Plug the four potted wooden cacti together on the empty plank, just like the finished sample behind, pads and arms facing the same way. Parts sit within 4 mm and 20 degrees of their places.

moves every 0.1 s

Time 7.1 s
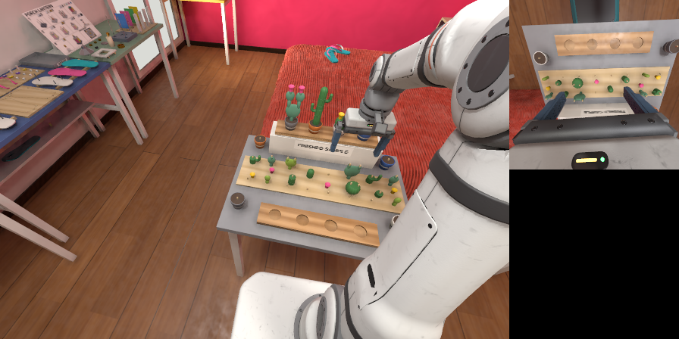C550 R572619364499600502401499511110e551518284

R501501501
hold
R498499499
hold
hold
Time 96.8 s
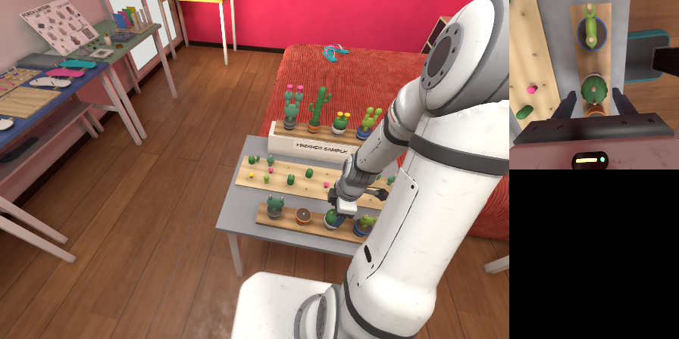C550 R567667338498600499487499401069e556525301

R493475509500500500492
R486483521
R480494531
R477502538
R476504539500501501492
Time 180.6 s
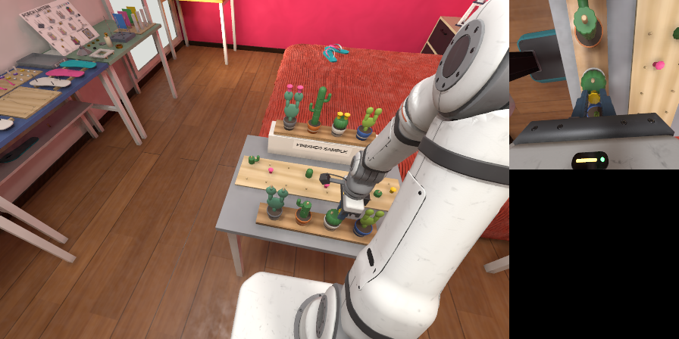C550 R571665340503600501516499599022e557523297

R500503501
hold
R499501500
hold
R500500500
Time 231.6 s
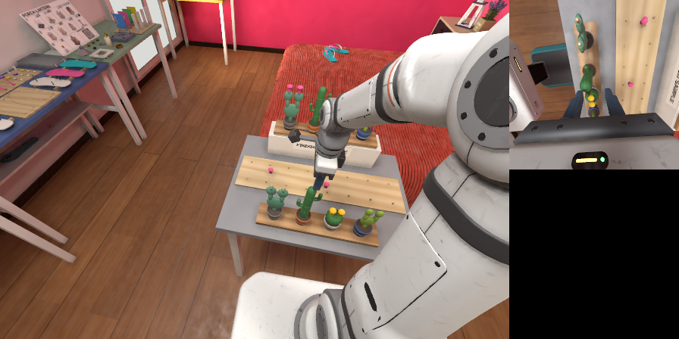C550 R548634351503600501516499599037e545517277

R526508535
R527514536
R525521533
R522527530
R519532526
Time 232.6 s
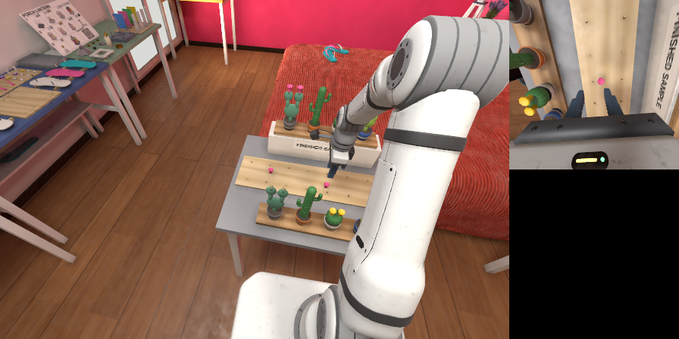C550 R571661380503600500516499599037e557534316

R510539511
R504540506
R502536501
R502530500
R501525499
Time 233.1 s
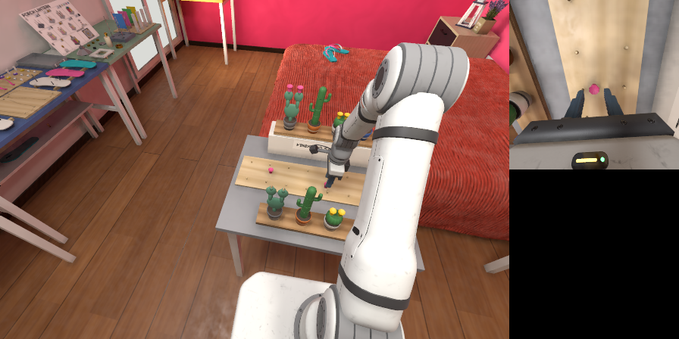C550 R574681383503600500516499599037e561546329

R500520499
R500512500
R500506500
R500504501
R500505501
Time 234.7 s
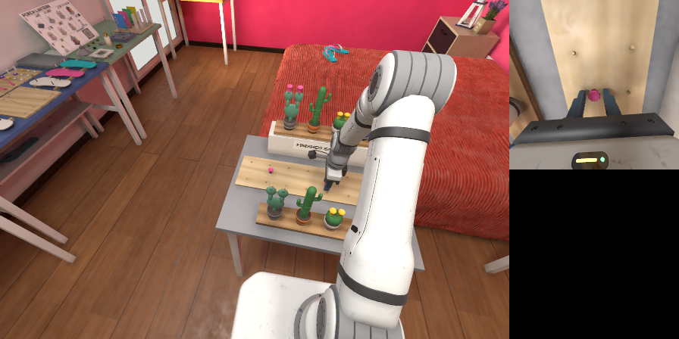C550 R574686383503600501516499599033e561549332

R500499500500500500495
hold
R500500500500500500495
hold
R500500500500500500495
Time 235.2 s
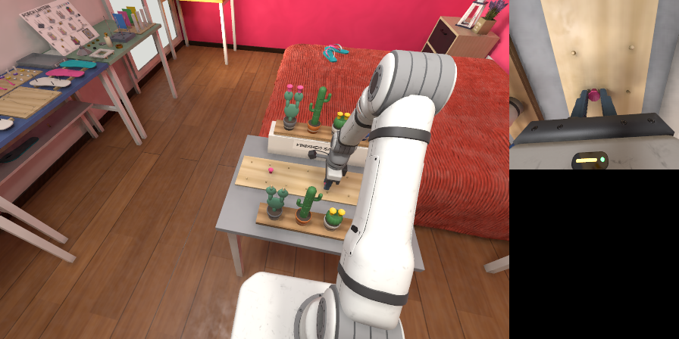C550 R574686383503600501516499599023e561549332

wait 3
R500500500500500500495
hold
hold
R500498500
R500496500
R500494500
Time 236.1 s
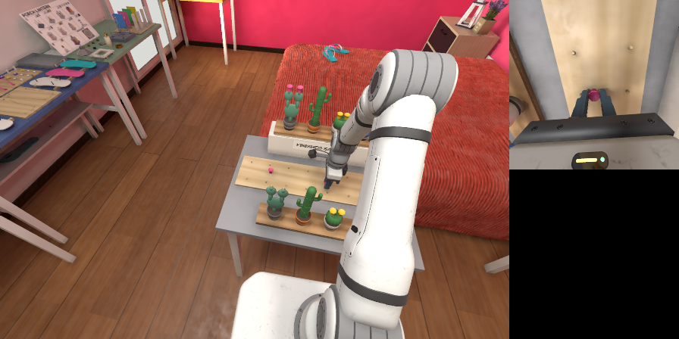C550 R574685383503600501516499599022e561548332

R500491500
R501487501
R501482501
R501476501
R500470499
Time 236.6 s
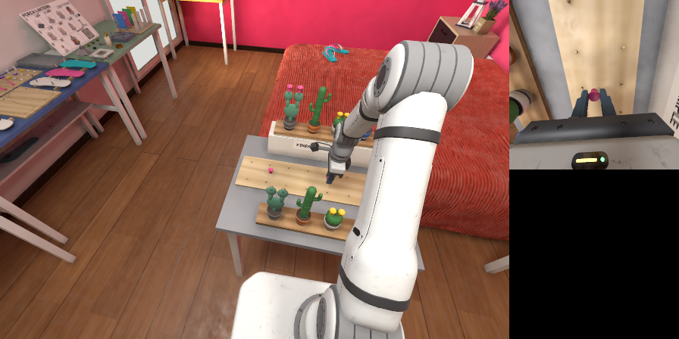C550 R574675384503600501516499599022e560544327

R499462498
R498457498
R498454499
R499454500
R499453500
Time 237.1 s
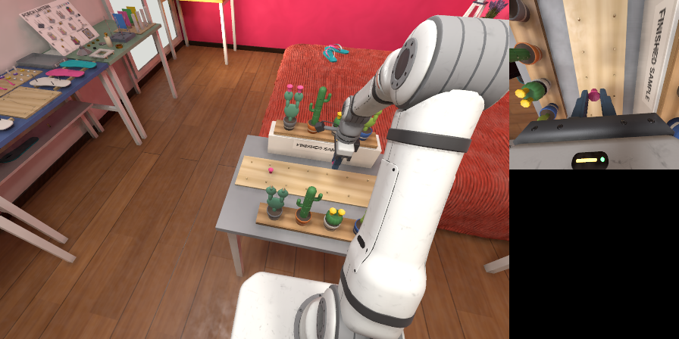C550 R573652383503600501516499599022e557533314

R497454500
R495454499
R492456498
R480468493
R467482488
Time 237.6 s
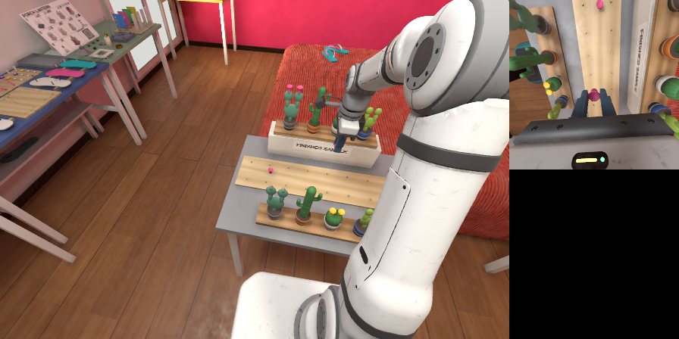C550 R567631381503600501516499599022e552525302

R459492486
R457497487
R457499487
R458499486
R460498482
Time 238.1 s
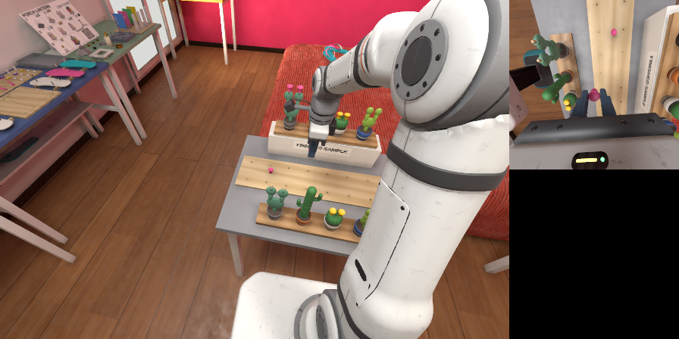C550 R544629374503600501516499599022e545521294

R462500477
R464501471
R467501466
R474500464
R480499466
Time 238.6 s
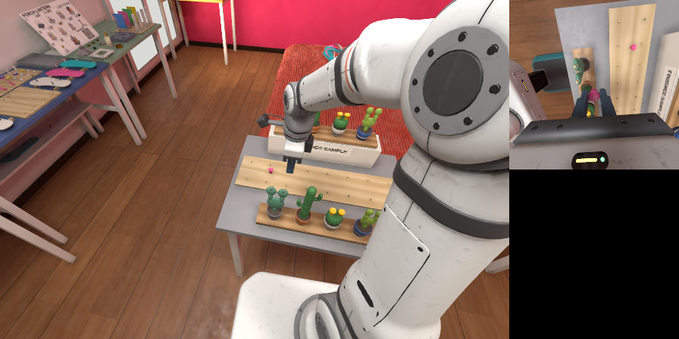C550 R527630357503600501516498599022e540518282

R486501472
R491504479
R496506489
R498506496
R499505500
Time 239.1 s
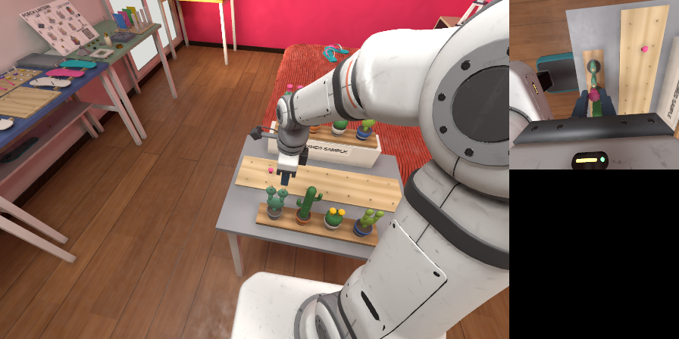C550 R524632349503600501516499599022e540517275

hold
R501501500
R501501500
hold
R500500501
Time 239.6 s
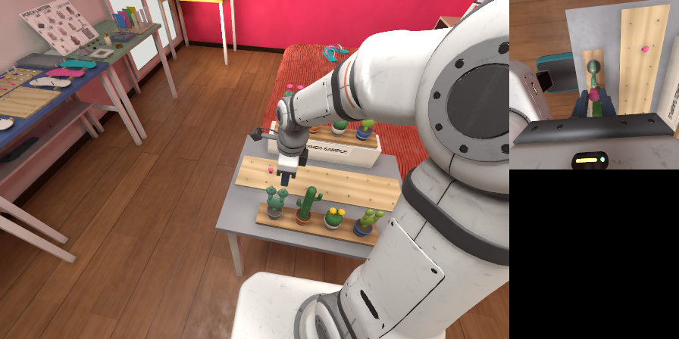C550 R524633350503600501516499599022e540517276

hold
hold
R500503499
R500506499
R500510499
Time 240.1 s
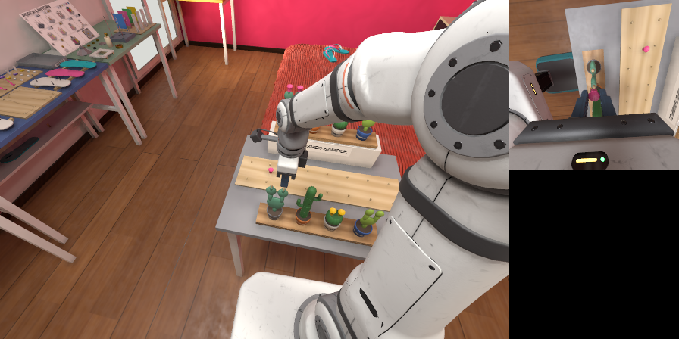C550 R524634350503600501516499599022e540517277

R500511499
R501510499
R501507500
R501505500
R500504500
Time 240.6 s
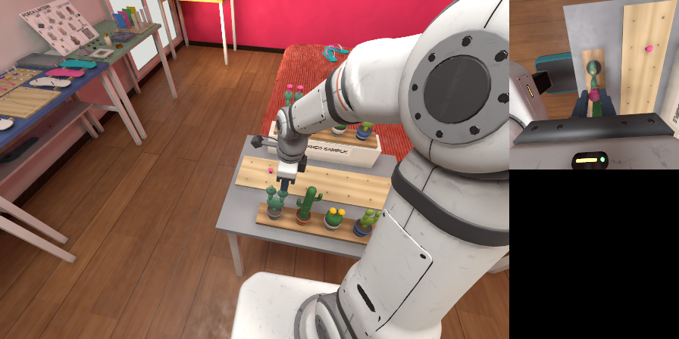C550 R524639349503600501516499599022e539517280

R500503500
R499502500
hold
R499501500
hold
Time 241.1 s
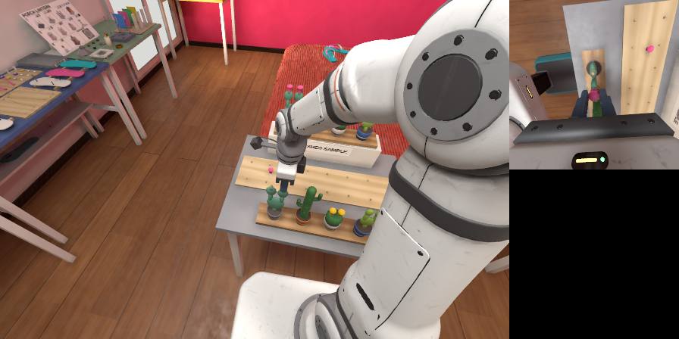C550 R524640349503600501516499599022e539518281

hold
hold
R500501499
R499502499
R499502500
R500502500
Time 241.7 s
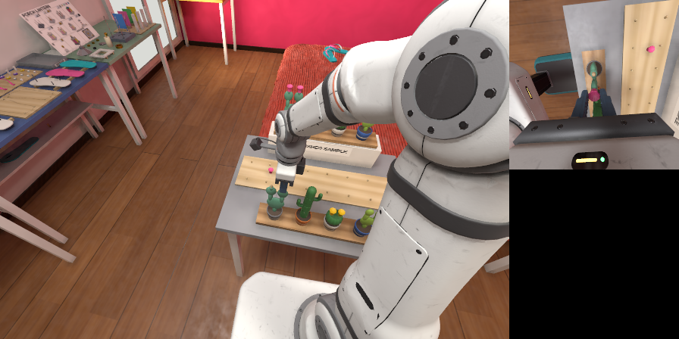C550 R524641349503600501516499599022e539518281

R501502500
hold
hold
hold
R500500500500500500515
hold
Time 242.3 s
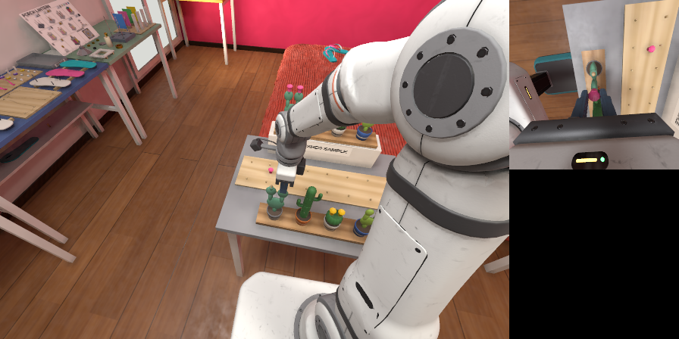C550 R524641349503600501516499599027e539518282

hold
hold
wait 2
R500497500
R500493501
R500488505
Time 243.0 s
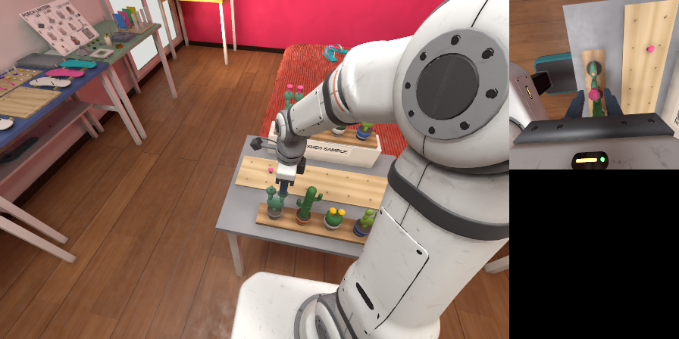C550 R524640349503600501516499599037e539518281

R500486511
R499489522
R497494532
R496501540
R495506542
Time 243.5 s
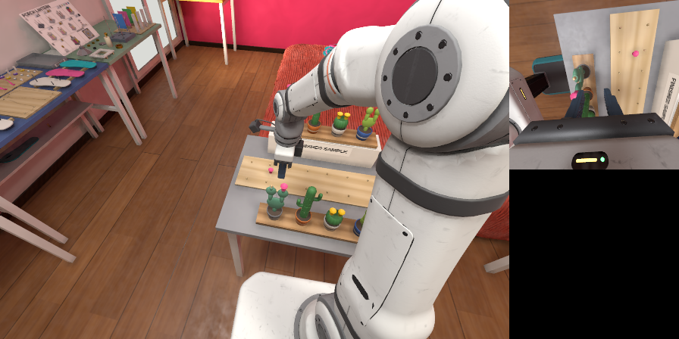C550 R523636363503600500516499599037e538520289

R495513543
R495519542
R496526541
R498530540
R499533537
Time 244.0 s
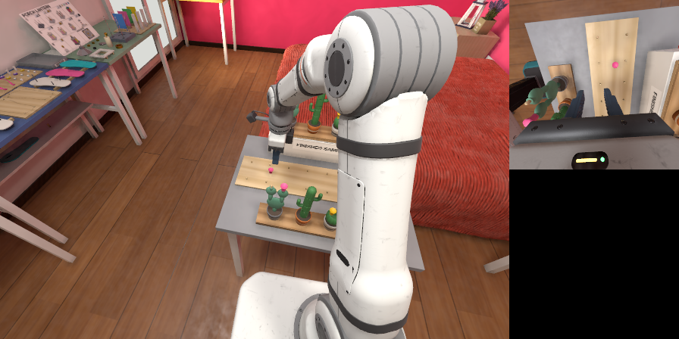C550 R520647385503600500516500599037e534530312

R499534535
R498535534
R496536532
R496540523
R497543513
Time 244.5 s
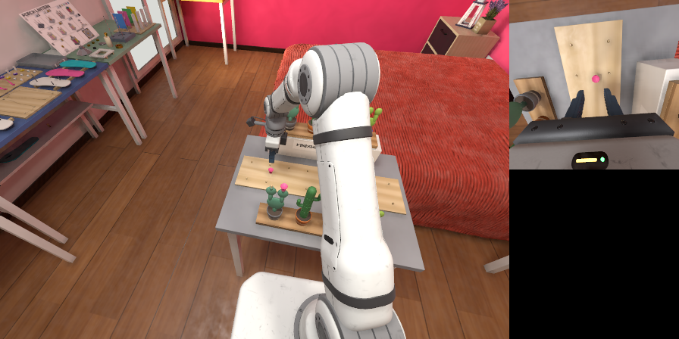C550 R519666402503600500516500599037e531546331

R499541504
R500536500
R501529498
R501522498
R500514498
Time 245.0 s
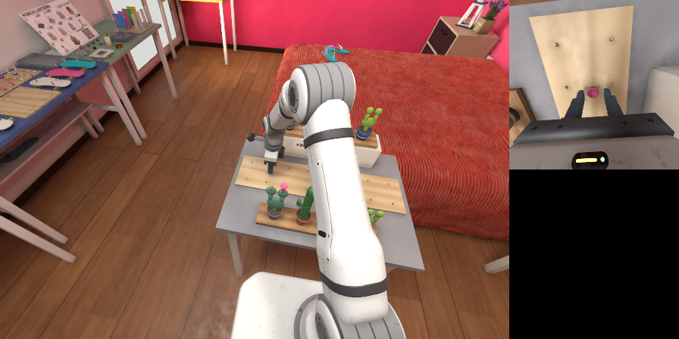C550 R519684402503600500516499599037e530556339

R500508498
R499504500
R499503500
R499502501
hold
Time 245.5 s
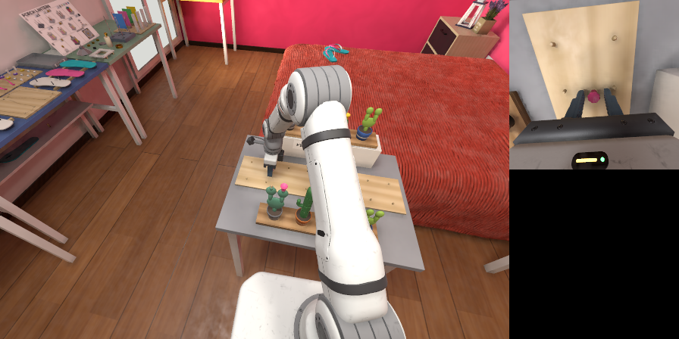C550 R519687402503600501516499599037e529558340

hold
hold
R501499499500500500495
hold
hold
hold
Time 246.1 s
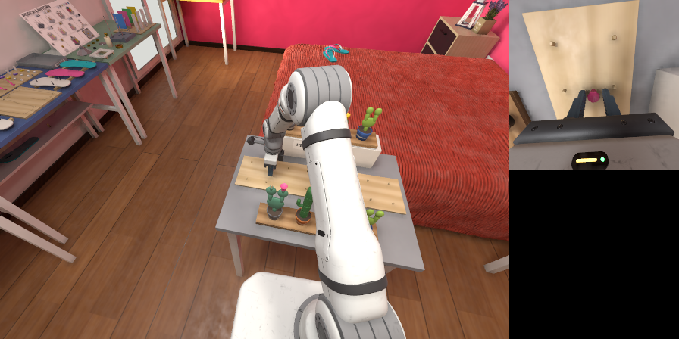C550 R519687402503600501516499599032e530558340

R500500500500500500495
hold
R500500500500500500495
hold
R500500500500500500495
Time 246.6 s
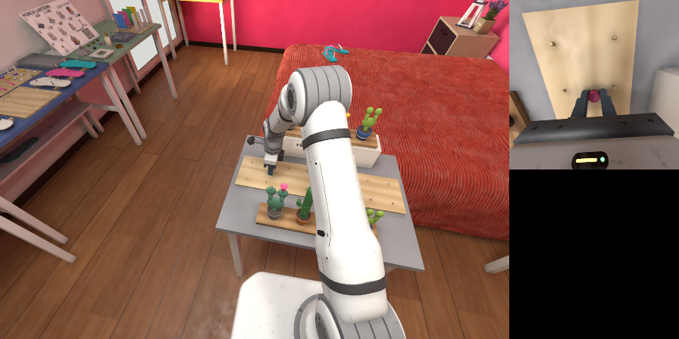C550 R519687402503600501516499599022e529558340

hold
R500500499500500500495
hold
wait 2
R500498500
R499497500
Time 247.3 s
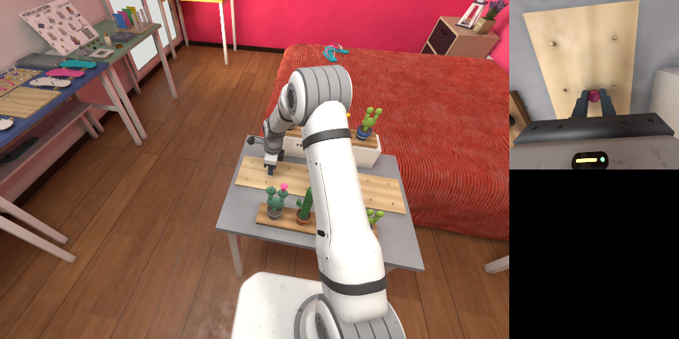C550 R519687402503600501516499599022e530558340

R499495500
R500492500
R501488499
R501483499
R500476499
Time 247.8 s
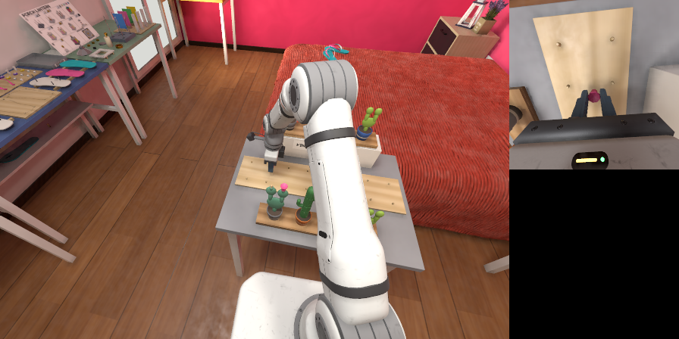C550 R519680402503600501516499599022e530554338

R499470499
R500462500
R501457500
R502455500
R501455500
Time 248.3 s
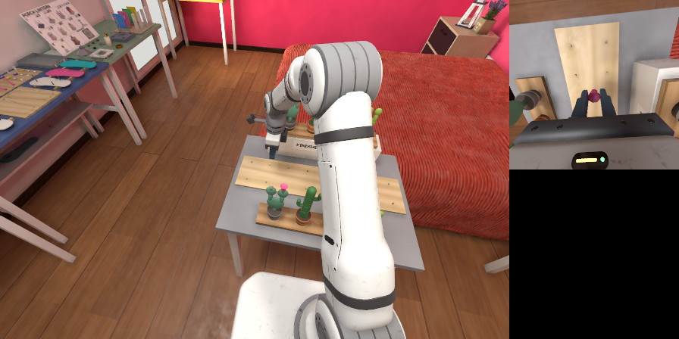C550 R519659402503600501516499599022e532544329

R500455500
R500454499
R499454498
R498456496
R498465484
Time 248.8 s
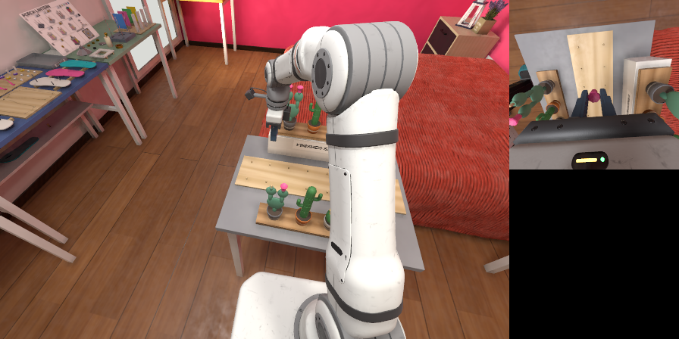C550 R519635400503600501516499599022e533535318

R499476470
R498488459
R497496455
R497499454
R497499454
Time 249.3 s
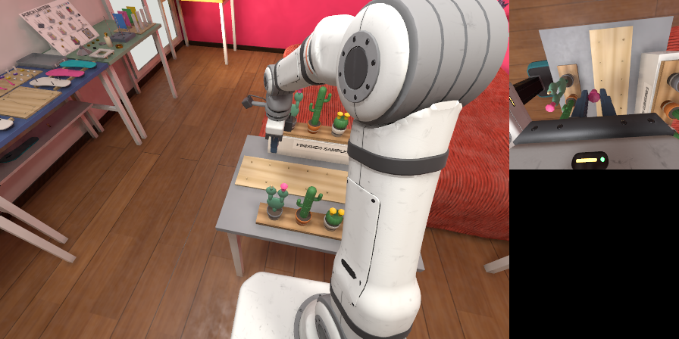C550 R518631378503600501516498599022e535524300

R496498455
R495498456
R496498458
R497498461
R498502469
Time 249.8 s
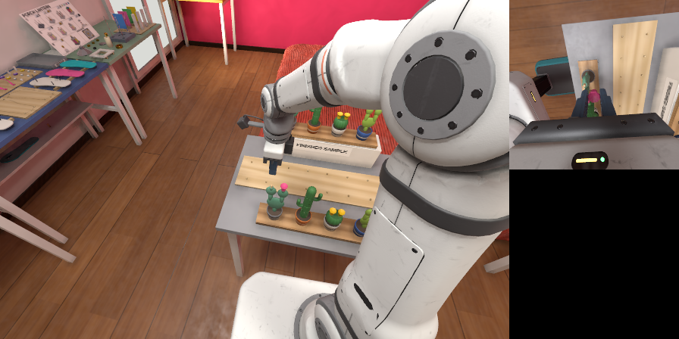C550 R516630356503600501516498599022e537518282

R498506478
R499508489
R500506496
R500504499
R499503500
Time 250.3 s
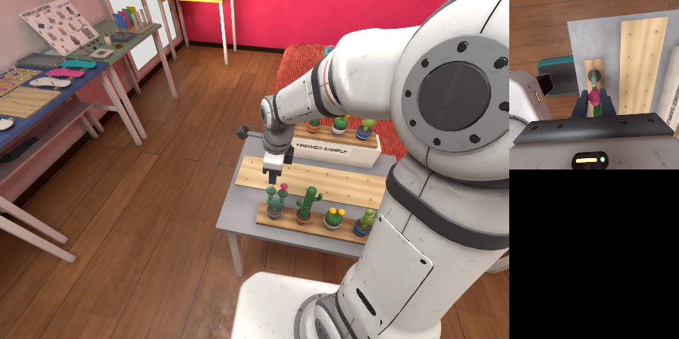C550 R515633351503600500516499599022e538517279

R499502500
hold
R500501500
hold
hold
hold
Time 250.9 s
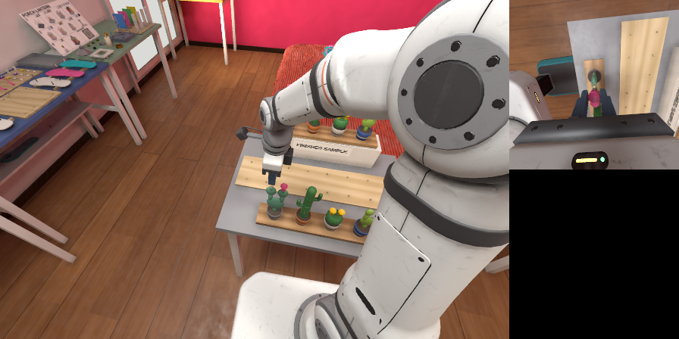C550 R515634351503600501516499599022e537518280

R500502501
R499506501
R499509501
R500510500
R501510500
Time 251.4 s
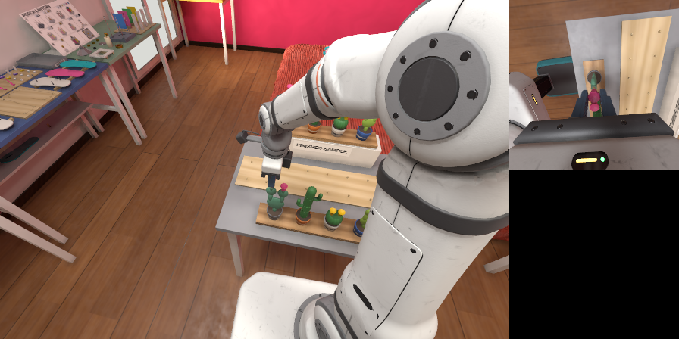C550 R515638352503600500516499599022e537518283

R501508500
R501506500
R500504500
R500504500
R500503500
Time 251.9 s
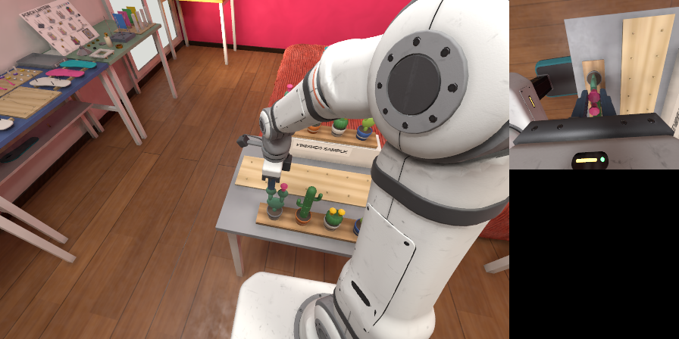C550 R515641352503600501516499599022e536519285

R500502499
hold
hold
hold
R500501500
R500502500
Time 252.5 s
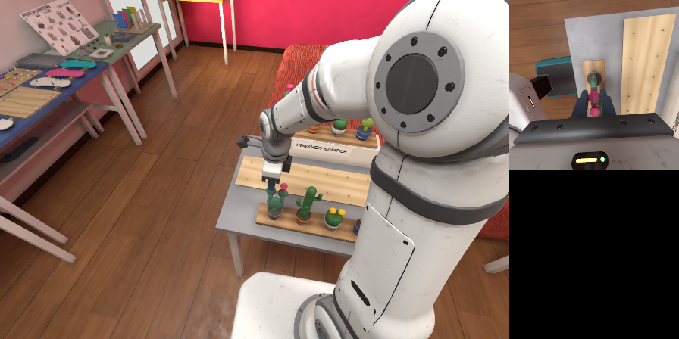C550 R515641352503600501516499599022e536519285

R500503500
R500503500
R500503500
hold
hold
hold
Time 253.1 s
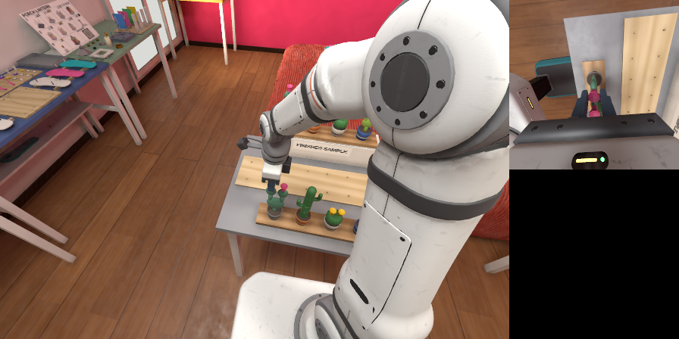C550 R515643352503600501516499599022e536519286

hold
R500500500500500500516
hold
hold
hold
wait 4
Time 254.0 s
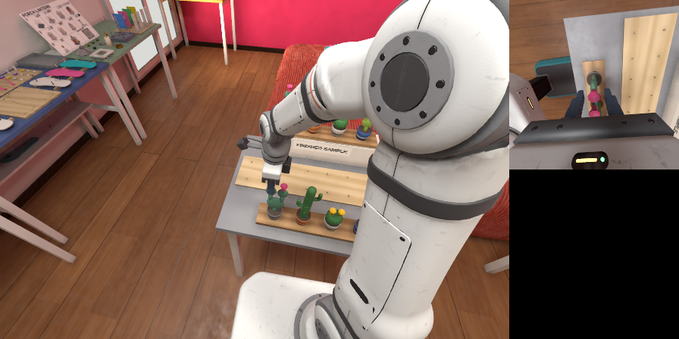C550 R515643352503600501516499599038e535519286

R500497500
R499494500
R499488500
R499483500
R500477500
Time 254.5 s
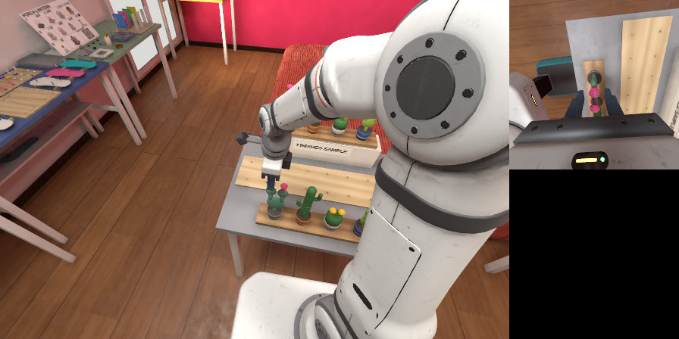C550 R515637352503600501516499599038e536518283

R501471501500500500540
R506466504500500500540
R512463508500500500540
R522467513500500500540
R530474518500500500540
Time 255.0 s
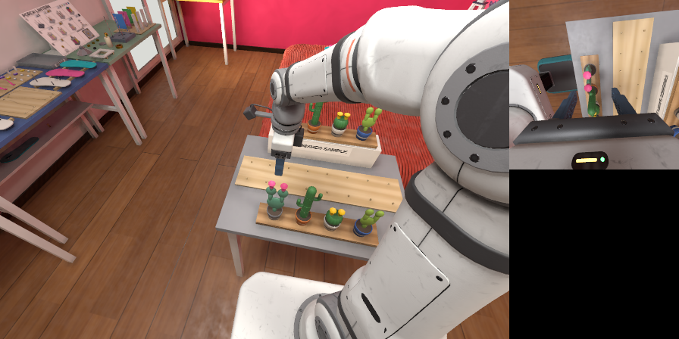C550 R522619356502600501516499599070e540516275

R534478519500500500540
R535479519500500500536
R533479517
R531480516500500499500
R528483515
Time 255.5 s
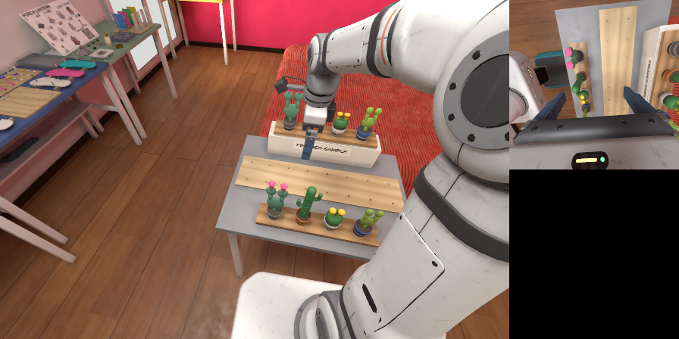C550 R539608365502600501516499599110e543517276

R525486514
R521490512
R516492509
R510494505
R505496502
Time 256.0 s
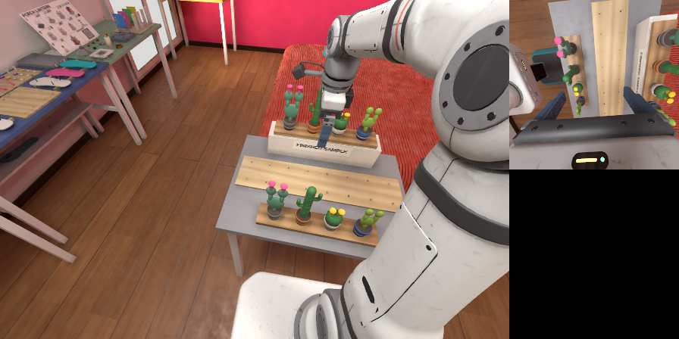C550 R548603370502600501516499599110e545517280

R503498501
R502499500
R501499500
hold
hold
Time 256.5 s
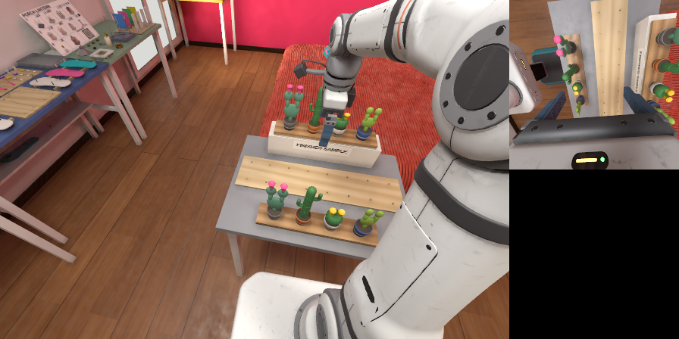C550 R549603370503600501516499599110e545517280

hold
hold
hold
hold
hold
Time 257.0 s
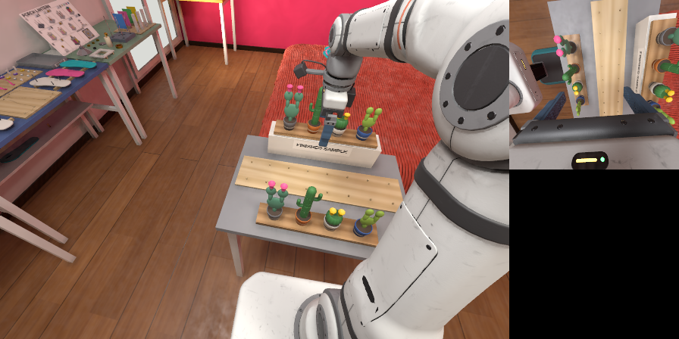C550 R549603370503600501516499599110e545517280

hold
hold
hold
hold
hold
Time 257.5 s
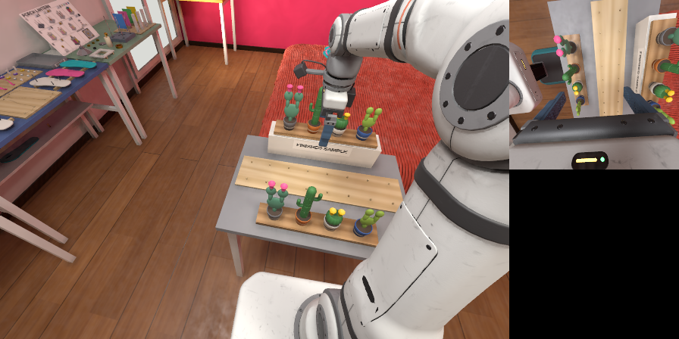C550 R549603370503600501516499599110e545517280

done
